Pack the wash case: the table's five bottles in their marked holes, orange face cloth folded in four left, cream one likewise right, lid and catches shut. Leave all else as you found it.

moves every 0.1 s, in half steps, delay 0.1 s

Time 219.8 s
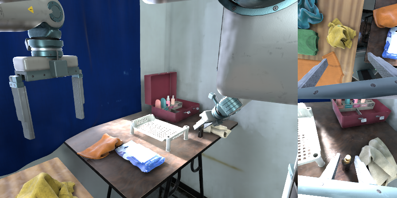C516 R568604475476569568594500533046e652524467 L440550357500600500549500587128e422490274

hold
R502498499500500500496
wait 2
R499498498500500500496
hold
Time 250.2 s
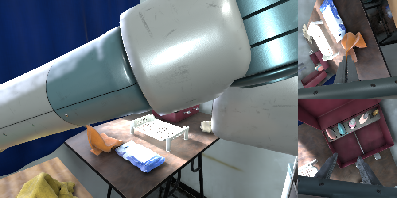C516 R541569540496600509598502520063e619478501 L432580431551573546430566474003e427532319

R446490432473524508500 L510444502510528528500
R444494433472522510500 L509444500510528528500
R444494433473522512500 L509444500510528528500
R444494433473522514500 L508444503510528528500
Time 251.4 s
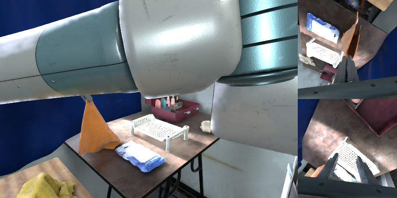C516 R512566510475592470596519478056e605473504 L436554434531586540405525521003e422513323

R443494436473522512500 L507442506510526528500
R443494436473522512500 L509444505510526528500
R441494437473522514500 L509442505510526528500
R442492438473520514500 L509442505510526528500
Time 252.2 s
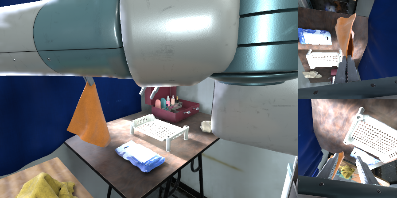C516 R493565490454575453584520450056e600477506 L438536436515589543413491549003e422500325

R442490443473522512500 L507440506510526528500
R447492445474520511500 L507444506510524526500
R452494451478518510500 L507450506509522525500
R462494460483514510500 L506460504506518519500
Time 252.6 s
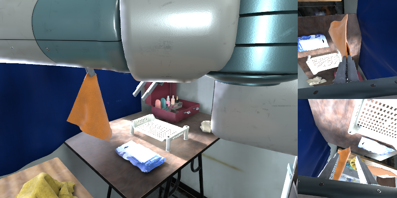C516 R483564481443564448576516437052e597481507 L439527438508588547424475560003e422494326

R473494468486510508503 L505468502505514515500
R485496481
R492496488496504502496
R498498495498502501500
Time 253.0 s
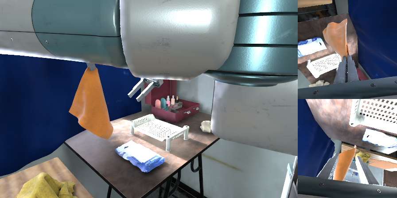C516 R478564476438558447571514431055e595483508 L440522439504587549432467565003e422490327

hold
hold
hold
R501496497
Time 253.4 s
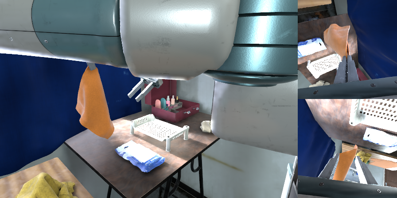C516 R477564476437557447570514430052e595483508 L440521439503587549433466566003e422490327

R501496497500500500503
hold
R501496497500500500497
hold
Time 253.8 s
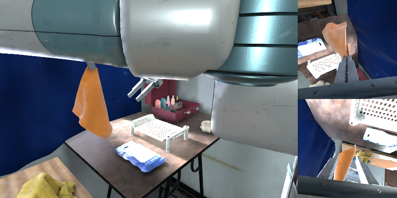C516 R477564476437556447570513430055e595483508 L440521439503587549433466566003e422490327

hold
hold
hold
hold
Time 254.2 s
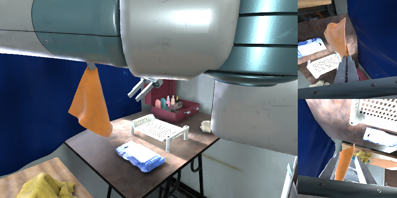C516 R477564476437556447570513430050e595483508 L440521439503587549433466566003e422490327

hold
hold
hold
hold
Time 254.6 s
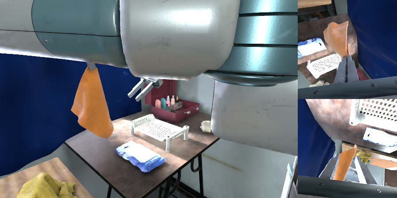C516 R477564476437556447570513430050e595483508 L440521439503587549433466566003e422490327

hold
hold
hold
hold
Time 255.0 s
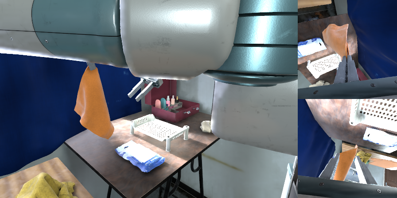C516 R477564476437556447570513430050e595483508 L440521439503587549433466566003e422490327

hold
hold
hold
hold
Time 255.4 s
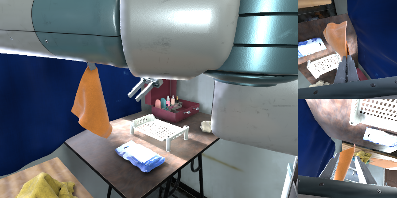C516 R477564476437556447570513430050e595483508 L440521439503587549433466566003e422490327

hold
hold
hold
hold
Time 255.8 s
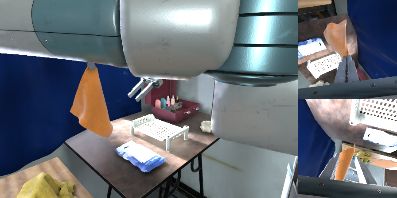C516 R477564476437556447570513430050e595483508 L440521439503587549433466566003e422490327

hold
hold
hold
hold
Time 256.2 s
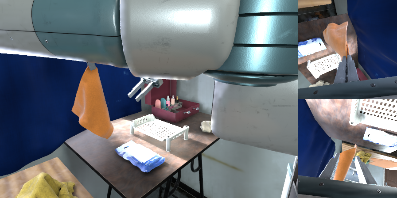C516 R477564476437556447570513430050e595483508 L440521439503587549433466566003e422490327

hold
hold
hold
hold
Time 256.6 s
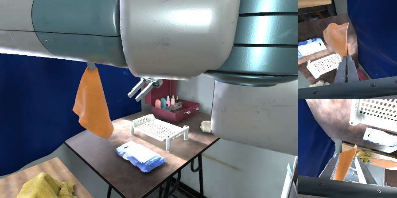C516 R477564476437556447570513430050e595483508 L440521439503587549433466566003e422490327

hold
hold
hold
hold
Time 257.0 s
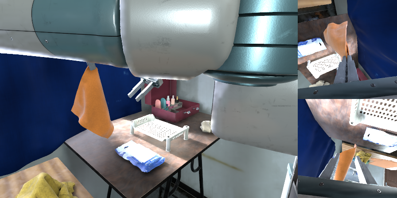C516 R477564476437556447570513430050e595483508 L440521439503587549433466566003e422490327

hold
hold
hold
hold
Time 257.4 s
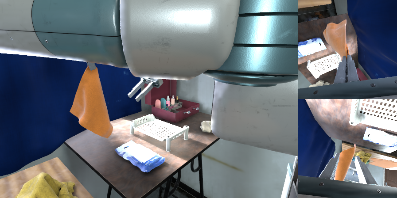C516 R477564476437556447570513430050e595483508 L440521439503587549433466566003e422490327

hold
hold
hold
hold
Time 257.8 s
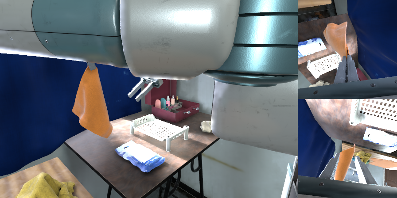C516 R477564476437556447570513430050e595483508 L440521439503587549433466566003e422490327

hold
L500498496499506503500
L500498496498510505500
L500500496496518506500
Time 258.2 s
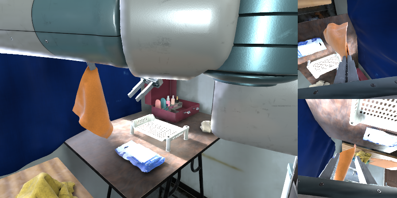C516 R477564476437556447570513430050e595483508 L440521439503587549433466566003e422490327

L501502493495522509500
L501504493493528510500
L499504492492530512500
L499504492492532510500
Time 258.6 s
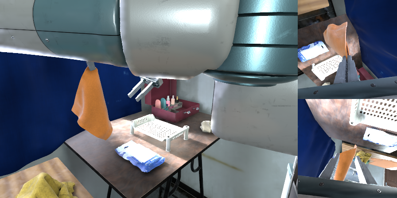C516 R477564476437556447570513430050e595483508 L439522438505589546443465574003e422489328

L499504492492534510500
L499504492492534510500
L499504492490534513500
L499504492490532513500
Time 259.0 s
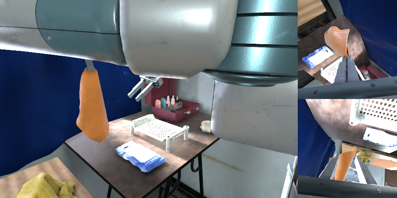C516 R477564476437556447570513430050e595483508 L439523438508591540460466585003e423488330

L499504492490532513500
L499504492492534512500
L499504492492534512500
L499504492492534512500
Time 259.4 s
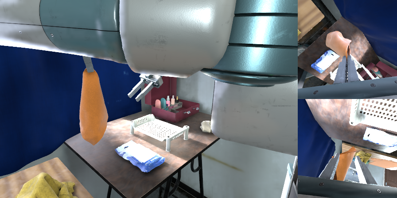C516 R477564476437556447570513430050e595483508 L438524437508594534478468592003e424486333

L498504490490532513500
L499502492490532511500
L499504492490534511500
L497504493492534510500
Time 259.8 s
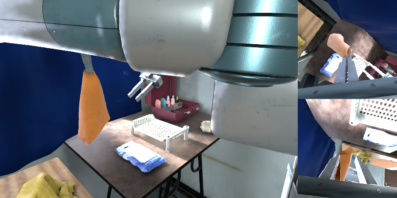C516 R477564476437556447570513430050e595483508 L438525436507596528498472596003e425485336

L496504491492534512500
L496502491492532512500
L497502493492534512500
L497502493490534513500
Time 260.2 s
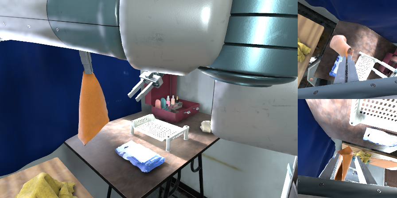C516 R477564476437556447570513430050e595483508 L437526435506597522518477596003e427484338

L497504493490534513500
L497504493490532513500
L496504491492532512500
L496504491492534512500
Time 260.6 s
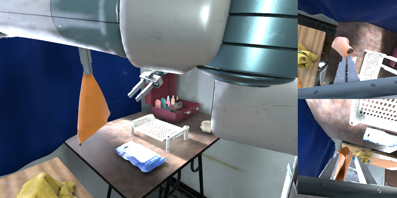C516 R477564476437556447570513430050e595483508 L437527435503599516537484592003e428482341

L495504494492534512500
L497502493490534511500
L497502493490532511500
L497502493492530510500
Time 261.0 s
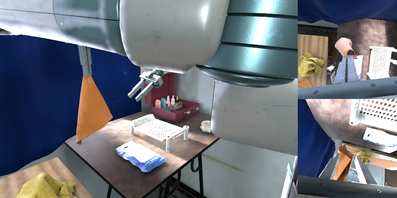C516 R477564476437556447570513430050e595483508 L436528434499599511554491584003e429481344

L495502494493528510500
L497500493495522509500
L498500495496516506500
hold
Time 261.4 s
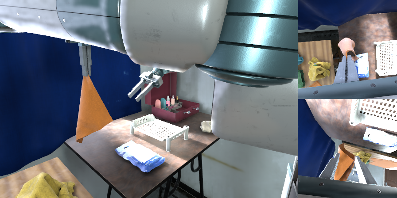C516 R477564476437556447570513430050e595483508 L435528433495600507567498574003e430480345

L500500496499506503500
L500498496
hold
hold
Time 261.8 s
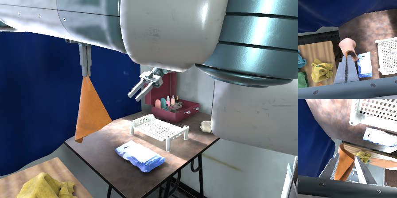C516 R477564476437556447570513430050e595483508 L435529433494600506570500571003e431479346

hold
hold
hold
hold
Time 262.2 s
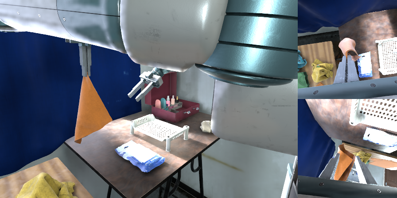C516 R477564476437556447570513430050e595483508 L435528433493600506570500571003e430479346

hold
hold
hold
hold
hold
